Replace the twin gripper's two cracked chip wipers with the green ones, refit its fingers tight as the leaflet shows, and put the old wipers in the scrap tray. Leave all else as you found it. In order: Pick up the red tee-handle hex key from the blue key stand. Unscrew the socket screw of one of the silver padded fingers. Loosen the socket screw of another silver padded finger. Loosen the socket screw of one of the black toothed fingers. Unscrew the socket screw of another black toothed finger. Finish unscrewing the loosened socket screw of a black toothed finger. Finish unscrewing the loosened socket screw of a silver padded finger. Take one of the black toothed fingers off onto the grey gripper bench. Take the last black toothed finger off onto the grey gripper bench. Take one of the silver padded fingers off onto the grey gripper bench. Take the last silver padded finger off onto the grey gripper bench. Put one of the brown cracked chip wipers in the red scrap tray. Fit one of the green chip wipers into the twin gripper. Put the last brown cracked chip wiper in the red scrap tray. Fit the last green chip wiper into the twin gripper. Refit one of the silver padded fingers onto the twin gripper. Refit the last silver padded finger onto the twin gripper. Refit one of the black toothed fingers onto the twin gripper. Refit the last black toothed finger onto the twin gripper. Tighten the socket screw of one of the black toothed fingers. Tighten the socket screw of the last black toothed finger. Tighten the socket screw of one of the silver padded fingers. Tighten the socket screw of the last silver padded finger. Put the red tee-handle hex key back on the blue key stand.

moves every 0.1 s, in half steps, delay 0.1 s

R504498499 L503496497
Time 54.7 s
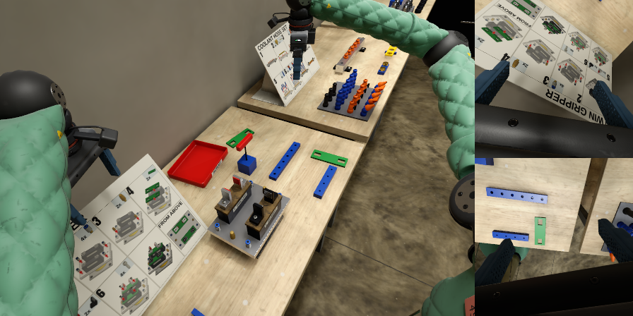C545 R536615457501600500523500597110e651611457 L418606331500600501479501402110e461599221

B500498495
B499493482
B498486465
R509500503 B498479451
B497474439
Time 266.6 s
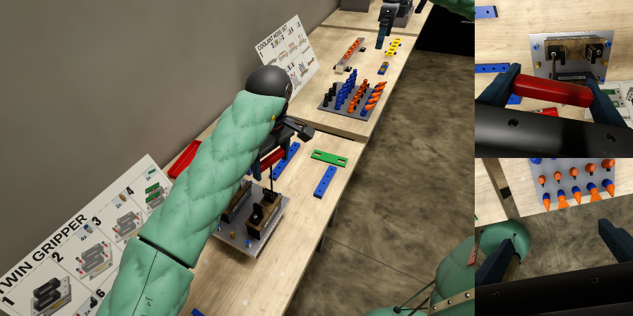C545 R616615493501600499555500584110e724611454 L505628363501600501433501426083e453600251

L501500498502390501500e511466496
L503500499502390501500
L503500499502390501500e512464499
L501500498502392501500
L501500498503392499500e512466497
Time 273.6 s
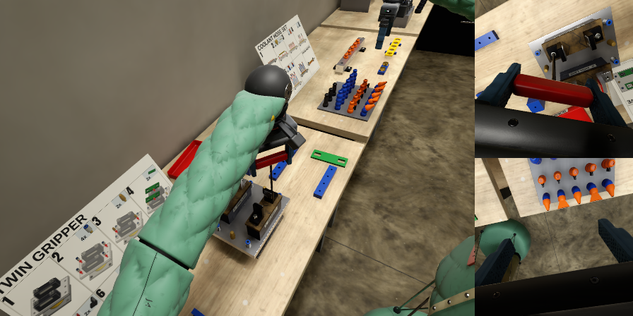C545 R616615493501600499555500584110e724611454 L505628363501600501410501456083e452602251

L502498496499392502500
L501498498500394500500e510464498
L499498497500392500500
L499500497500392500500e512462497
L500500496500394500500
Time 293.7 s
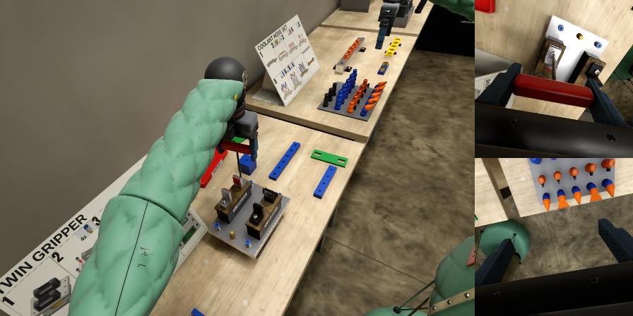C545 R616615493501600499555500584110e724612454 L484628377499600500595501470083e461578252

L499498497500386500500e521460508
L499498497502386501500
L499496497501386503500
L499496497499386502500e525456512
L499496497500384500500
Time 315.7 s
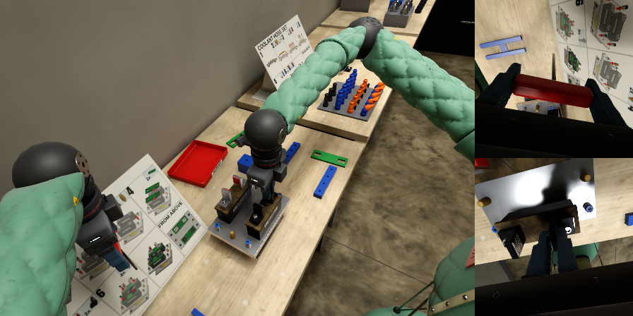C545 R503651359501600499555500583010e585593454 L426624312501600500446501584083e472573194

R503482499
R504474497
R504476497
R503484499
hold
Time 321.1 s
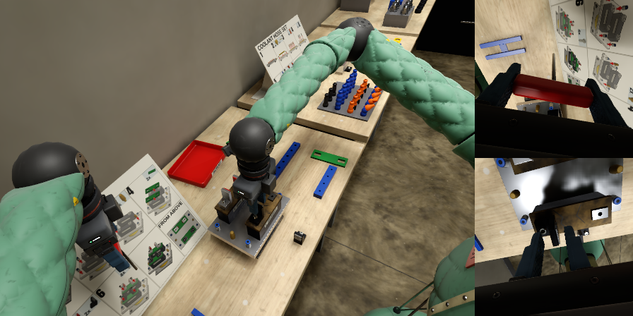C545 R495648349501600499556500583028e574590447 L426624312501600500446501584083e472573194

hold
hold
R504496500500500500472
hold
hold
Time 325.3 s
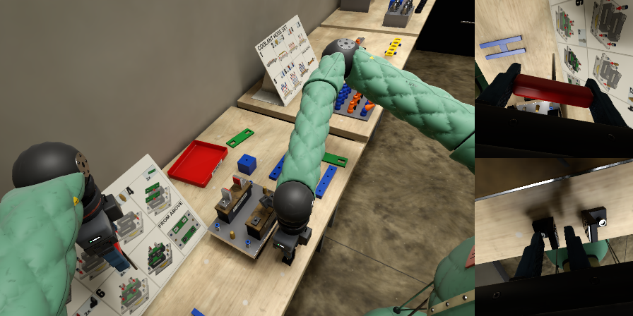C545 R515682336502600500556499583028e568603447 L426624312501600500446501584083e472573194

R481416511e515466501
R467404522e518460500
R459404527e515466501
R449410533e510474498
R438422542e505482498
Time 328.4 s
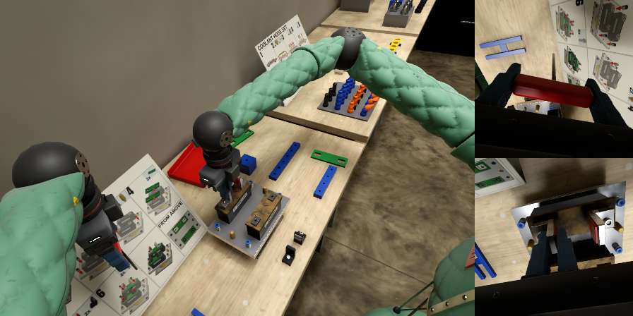C545 R475652363501600499556500583010e570595445 L426624312501600500446501584083e472573194

R503478499
R503474499e494492493
R504478500
R504484502
hold
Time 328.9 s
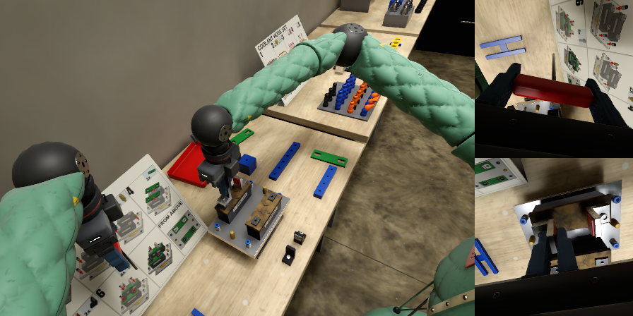C545 R475647362501600499556500583010e571593445 L426623312501600500446501584083e472572194

R502496501
hold
R506496496
R521488483
R539482465
R558482441
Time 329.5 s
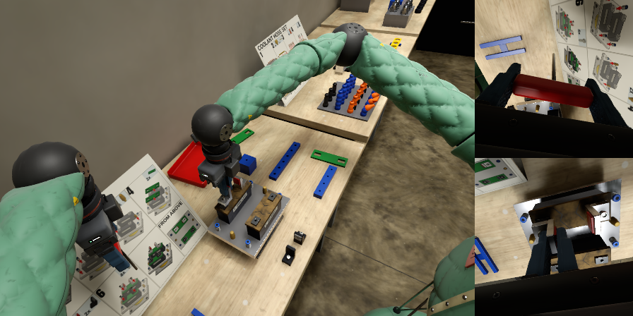C545 R476647361501600499556500583010e571592445 L426624312501600500446501584083e472573194

R573490424e493486488
R580496414e488484483
R578502413e483488481
R571524420e475504482
R560554433e470520484
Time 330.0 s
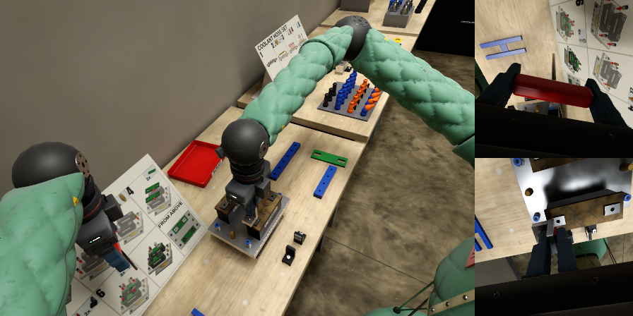C545 R494645342500600500556500583010e570586442 L426623312501600500446501584083e472573194

R552582449e469536490
R545592466e471546495
R540596472e470554497
R532590473e468550492
R521580479
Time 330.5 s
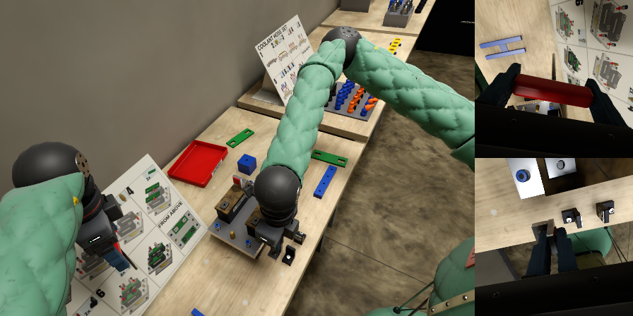C545 R506665329501600500556500583010e564593439 L426624312501600500446501584083e472573195

R509566486
R503550493
R503536499
R504526500
R504520500
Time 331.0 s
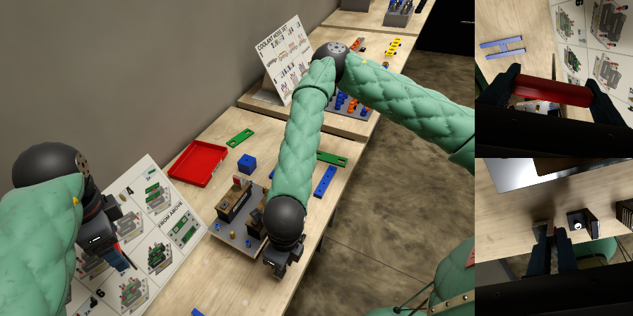C545 R508682326501600499556500583010e559602438 L426624312501600500446501584083e472572194

hold
R503504499
hold
hold
R503504499500500500518
hold
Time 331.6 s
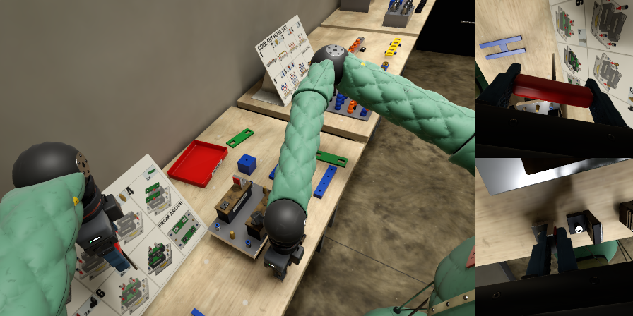C545 R509685326501600499556500583010e558603438 L426624312501600500446501584083e472573194

hold
hold
R502498501
R503476504e503490499
R501448507e511474501
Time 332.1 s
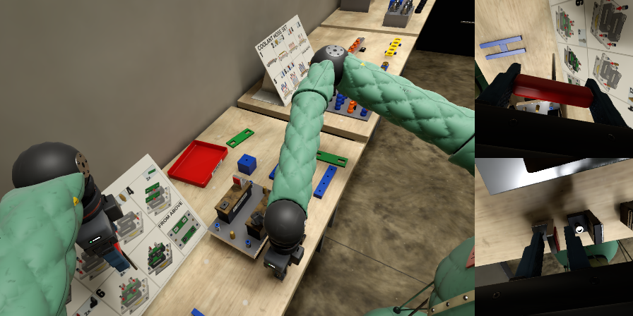C545 R509685326501600499556500583028e558604438 L426624312501600500446501584083e472573194

R494420517e521466508
R486406531e529466514
R477402544e535468519
R471408553e536474521
R466420563e535484523
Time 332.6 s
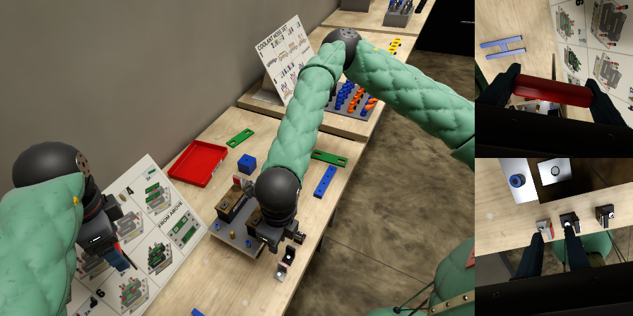C545 R505664333500600499556500583028e565594441 L426623312501600500446501584083e472573194

R460430572e532488522
R456444583
R456454585
R457462588
R452462588e522508519
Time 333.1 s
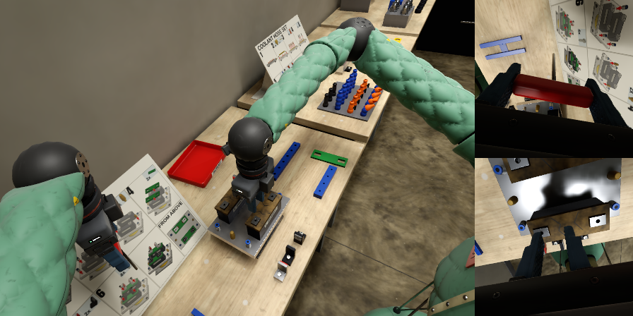C545 R493648353501600499556500583028e575590447 L426624312501600500446501584083e472573194

R452464588e516504512
R454466584e511506510
R471490562
R486512535
R496516514
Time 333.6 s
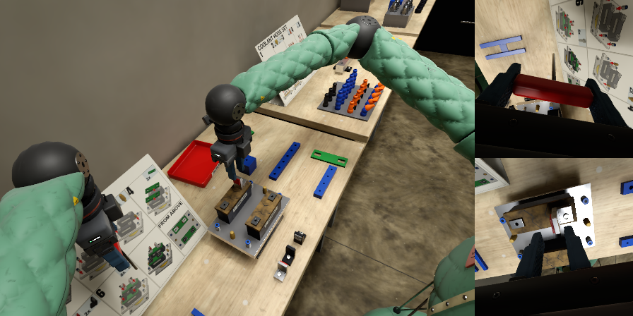C545 R482643373501600499556500583028e581591451 L426623312501600500446501584083e472573194

hold
hold
hold
R505510498
R506524496
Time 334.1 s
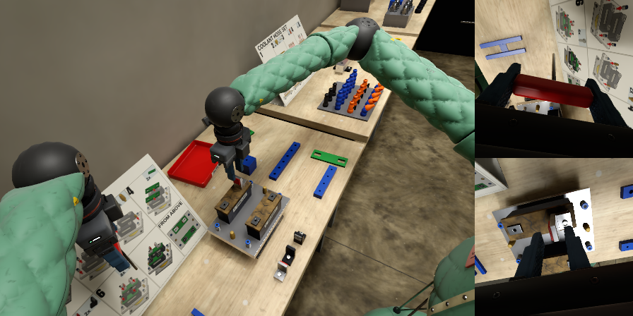C545 R482644374501600500556500583028e581592452 L426623312501600500446501584083e472573194

R506530496
R505526498500498500500
R504514500
hold
R503496499
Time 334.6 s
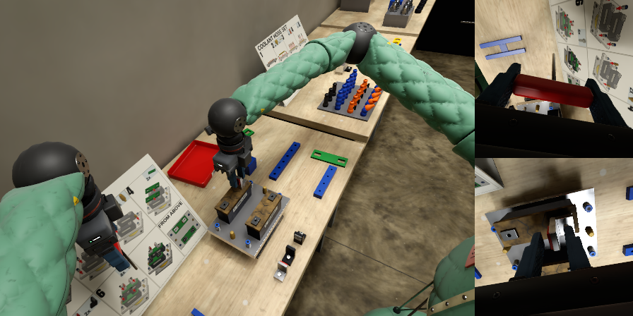C545 R482651373501600500555500583028e580595453 L426624312501600500446501584083e472573194

R503498499499500502472
hold
R502498501500500500500
hold
hold
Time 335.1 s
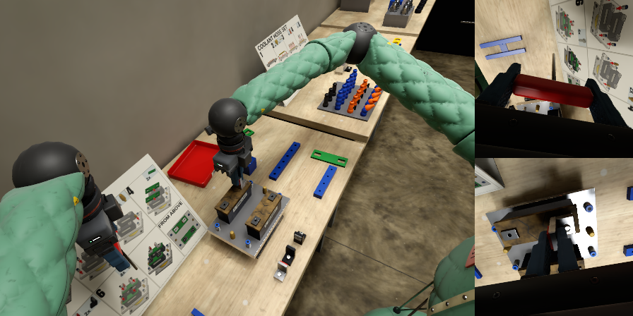C545 R482651373501600499555500583010e580596453 L426623312501600500446501584083e472573194

hold
R504492500
R504484500
R504476500
R505474503
R504478502e495494496
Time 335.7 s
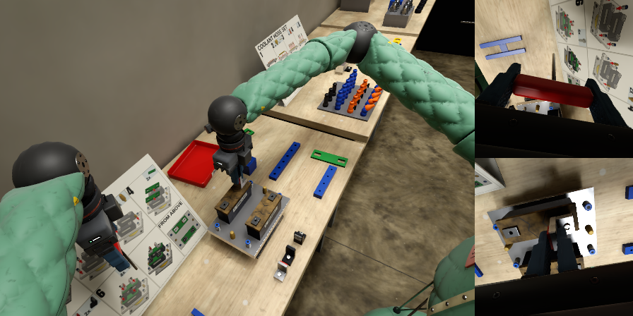C545 R483649373501600499555500583010e581595453 L426624312501600500446501584083e472573194

hold
hold
hold
hold
R527488490
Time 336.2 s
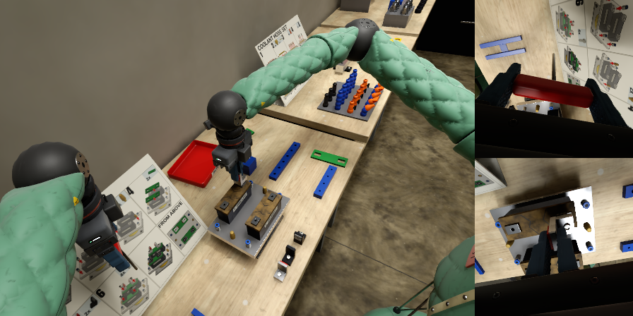C545 R483646373501600499555500583010e581593452 L426624312501600500446501584083e472573194

R554480479
R584482471e529492514
R605492465e538490518
R614498460
R610504459
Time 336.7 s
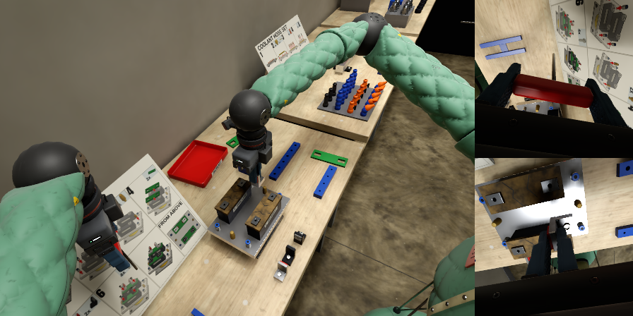C545 R498644367500600500555500583010e588590455 L426623312501600500446501584083e472573194

R600526461e523514517
R587550466e514518513
R573574472e503532512
R559590477e497546516
R550594484e491552514
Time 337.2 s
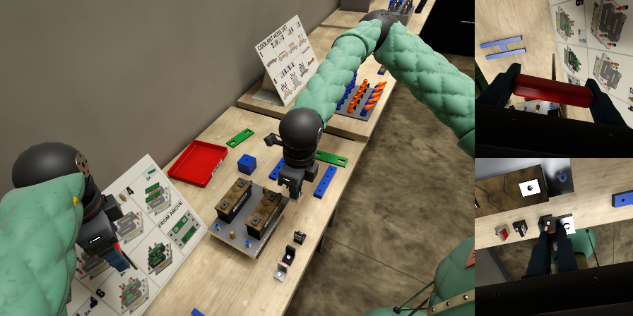C545 R522654358500600500555500583010e595592459 L426624312501600500446501584083e472573194

R539588487e490552513
R523578493e489546510
R511568496
R503550499499500502500
R502536501
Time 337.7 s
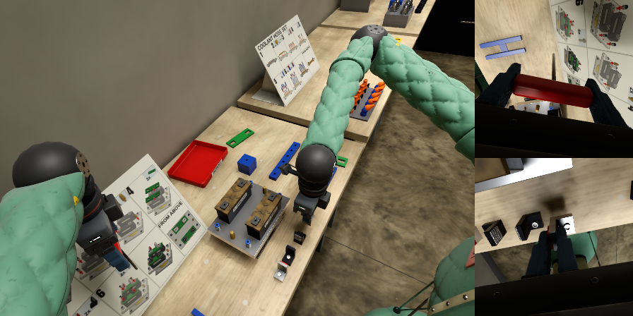C545 R529676355501600499556500583010e593603462 L426624312501600500446501584083e472573194

R501524503
R502520501
R500510500
hold
hold
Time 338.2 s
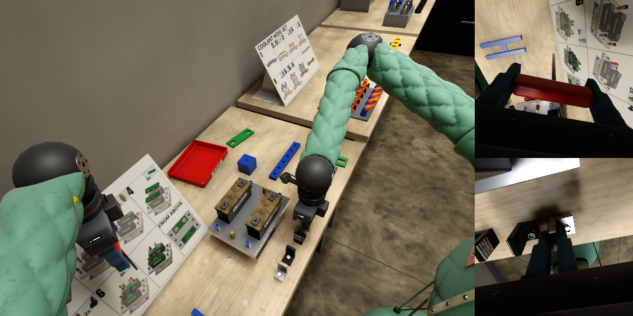C545 R529684355500600499556501583010e591608462 L426623312501600500446501584083e472573194

hold
R503498499500500500518
hold
hold
hold
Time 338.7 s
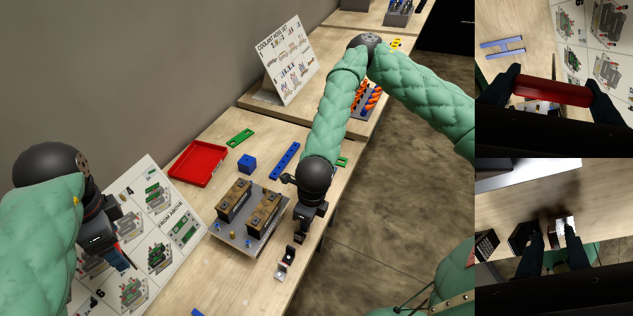C545 R529684355500600499556501583028e591608462 L426624312501600500446501584083e472573194

R504492502
R502470501500502500500
R499446502500506500500e506472496
R494428499500516500500e507460494
R488426497500528500536e501460489
R482432496500534500500e495466487
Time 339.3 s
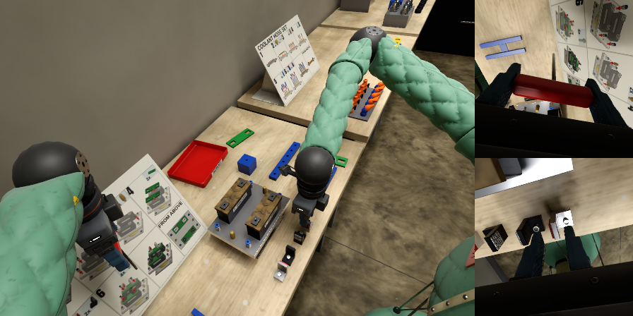C545 R528675355500600499560501580028e593601462 L426623312501600500446501584083e472573194

R478444499500536500500e493468486
R478454499500538500500
R478456499500538500500
R478460499500536500500
R478464501500536500500
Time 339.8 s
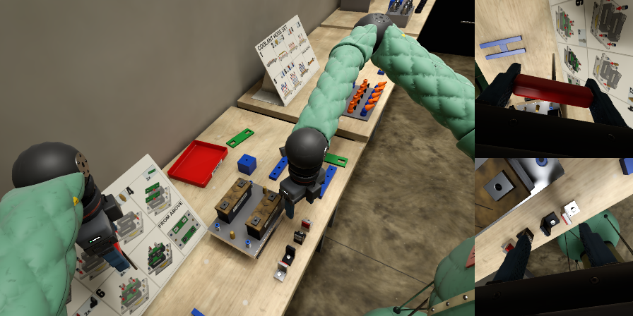C545 R522661354500600499583500556064e592592458 L426624312501600500446501584083e472573194

R478468501500538500500
R478474499500538500500e490482489
R477478498499538502500e489482486
R477482498499536502500e486486487
R478484499500536500500e484490488
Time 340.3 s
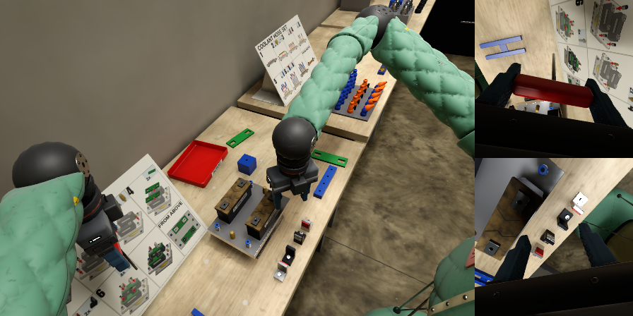C545 R516653354500600499597500525064e590585455 L426624312501600500446501584083e472573194

R478486499500538500500e483488485
R478490501500538500500
R478492501500536500500
R478492501499538502500
R478492499499538502500
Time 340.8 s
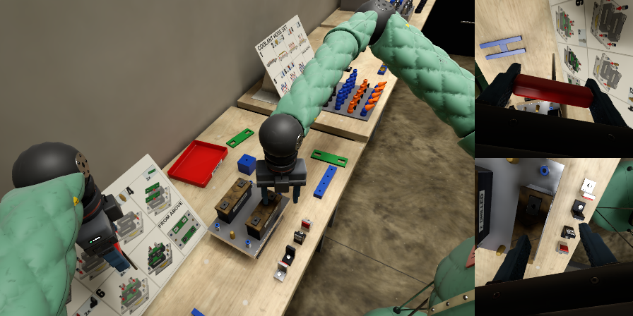C545 R509651354500600499600500492064e588581451 L426624312501600500446501584083e472573194

R478492499500536500500
R477492498500536500500e482488483
R478494496500538500500
R479498497499536502500
R482512500499530502500
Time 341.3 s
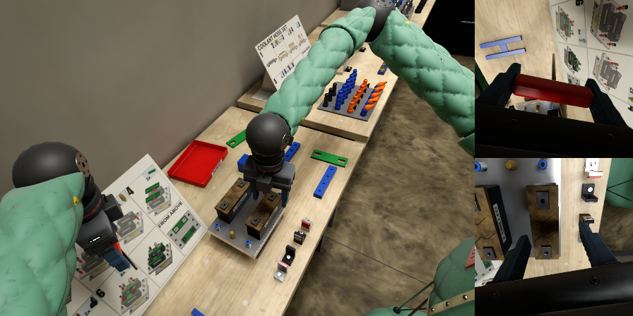C545 R502650353500600499591500459064e585577447 L426624312501600500446501584083e472573194

R486522502500520500500
R493518501500510500500
hold
hold
hold
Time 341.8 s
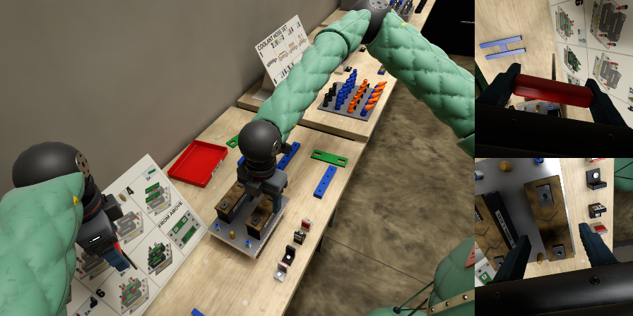C545 R499653353499600499583500444064e582578446 L426624312501600500446501584083e472573194

hold
R504514502
R504528502
R505538503e485520499
R507534503e488516501
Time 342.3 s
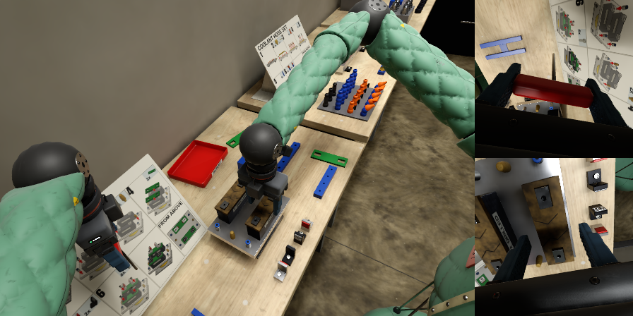C545 R499656353499600499583500445064e582579447 L426623312501600500446501584083e472573194

R505520503e492514503
Re491512500
hold
R504496500502502501460
R504498500500502500460
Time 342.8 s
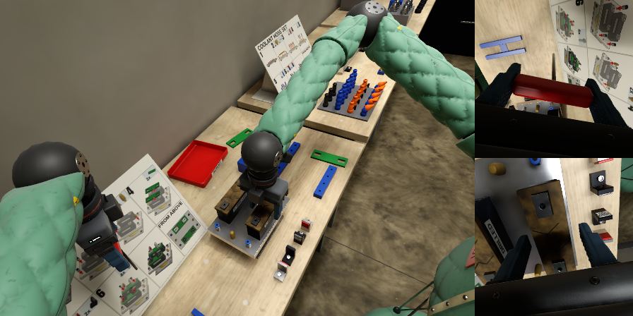C545 R499661353499600499583500445064e581580447 L426623312501600500446501584083e472573194

R502498501500500500460
R505498498500498500460
R505496498500500500490
R506486501500500500490
R506476501500498500490
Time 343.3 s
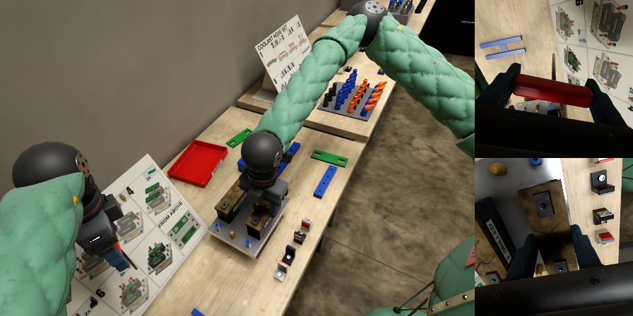C545 R499661354499600499583501444043e581580447 L426624312501600500446501584083e472573194

R506468501
R506468501
R506476501
hold
hold
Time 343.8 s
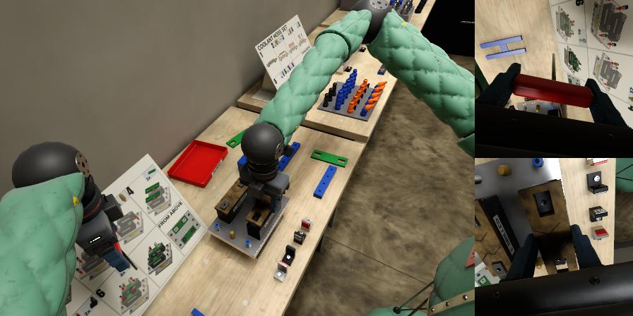C545 R500655354499600499583501444043e583578447 L426623312501600500446501584083e472572194

R500498500
hold
hold
R487496523
R467496546500498500500
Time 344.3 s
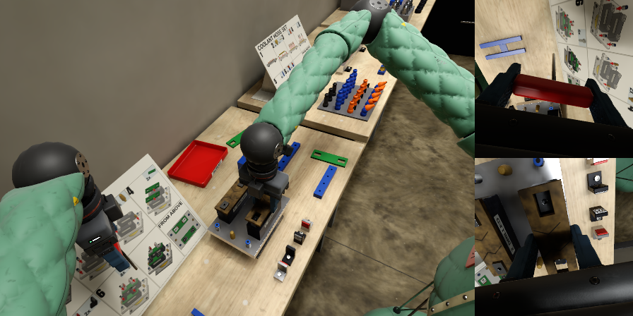C545 R500655354499600499583501444043e583578446 L426624312501600500446501584083e472573194

R447496570
R434496584500496500500e497528512
R429494590499494502500e492526507
R427492589e489528506
R430492589502496501500e482526500
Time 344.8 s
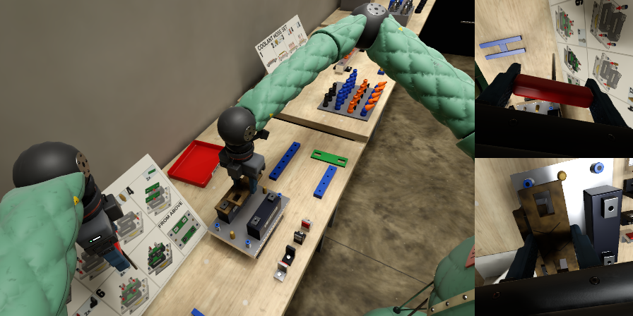C545 R485655372500600499585500447043e584583450 L426624312501600500446501584083e472573194

R431496591502494501500e478528499
R429508590e474536499
R427522589501496503500e465542495
R429530586501496503500e459542489
R429534586502496501500
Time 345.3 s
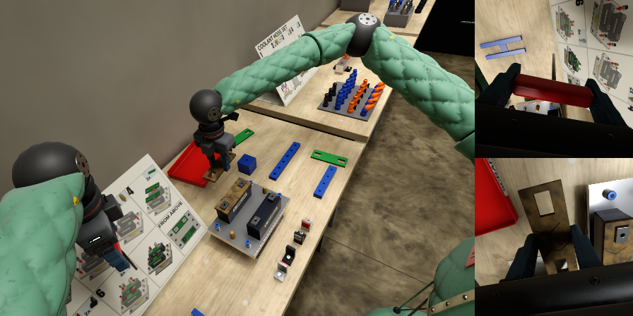C545 R466657395499600499587500450043e580590450 L426624312501600500446501584083e472573194

R435534582500496500500
R435536582499496502500
R436536580501496503500
R436540580501494503500
R435540578e439546465
